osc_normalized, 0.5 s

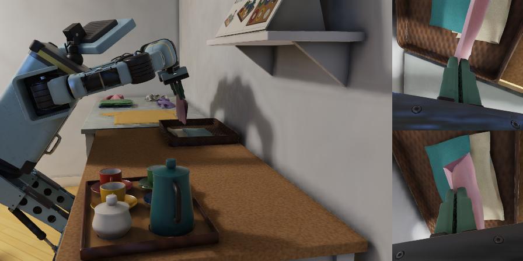R 597 -28 190, 31 0 -95, -95 0 -31, 2. L 599 164 190, 32 0 -95, -95 1 -32, 2. Base. Camera 336 -1682 378, 19 96 -20, 98 -19 0

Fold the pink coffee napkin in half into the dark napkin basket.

[0.480, -0.067, -0.065, 0.003, -0.192, -0.001, 0.98, 0.462, -0.055, -0.064, 0.003, -0.193, 0.010, 0.98, 0.000, 0.000, 0.000]
